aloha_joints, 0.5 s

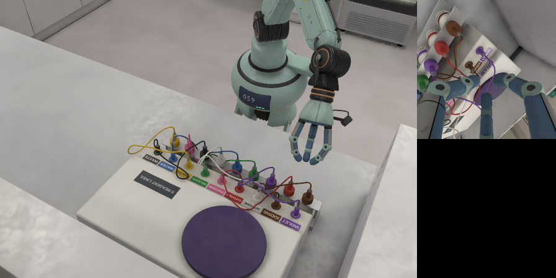R joints -38 27 79 -34 38 48, 596 362 260, 62 11 -78, 77 13 63, 24, tips 0 -20 147, 17 10 147, -17 10 147. Torso joints 298. Base. Camera 1347 487 1027, -62 -35 -70, -49 87 1
[-0.658, 0.472, 1.378, -0.592, 0.656, 0.835, 0.17, 0.000, -0.020, 0.147, 0.017, 0.010, 0.147, -0.017, 0.010, 0.147, 0.298, 0.000, 0.000, 0.000]

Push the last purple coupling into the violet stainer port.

[-0.677, 0.373, 1.471, -0.581, 0.710, 0.870, 0.40, 0.000, -0.042, 0.147, 0.036, 0.021, 0.147, -0.036, 0.021, 0.147, 0.298, 0.000, 0.000, 0.000]
